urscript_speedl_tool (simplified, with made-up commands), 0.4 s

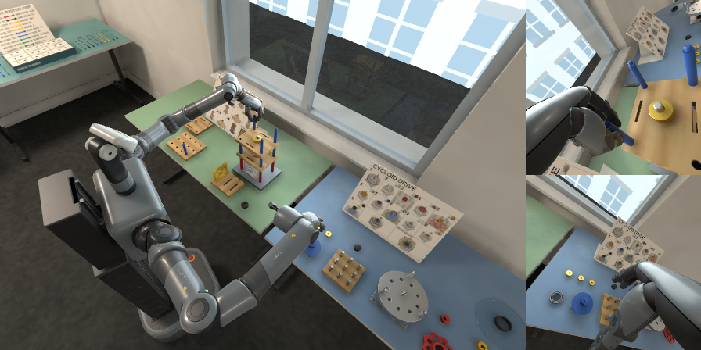R 177 902 473, 0 100 0, 85 0 52, 96, tips 17 -13 122, 29 106 123, 6 107 125, -18 107 121. L -18 888 1086, 4 100 -2, -100 4 -6, 7, tips 17 -36 123, 25 -59 125, 6 -59 124, -13 -42 57. Base. Camera 1207, 2 78 63, 100 -3 0

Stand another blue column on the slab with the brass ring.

right: speedl(in_tool([0.000, 0.000, 0.000, 0.00, 0.00, 0.00]), a=5)
right: rq_move(0)
right: set_thumb([0.000, 0.000, 0.000])
right: set_index([0.000, 0.000, 0.000])
right: set_middle([0.000, 0.000, 0.000])
right: set_ring([0.000, 0.000, 0.000])
left: speedl(in_tool([0.000, 0.000, -0.001, 0.00, 0.00, 0.00]), a=5)
left: rq_move(239)
left: set_thumb([-0.002, 0.031, 0.008])
left: set_index([0.001, -0.014, 0.005])
left: set_middle([0.000, -0.015, 0.007])
left: set_ring([0.000, 0.000, 0.000])
set_base([0.000, 0.000, 0.000])
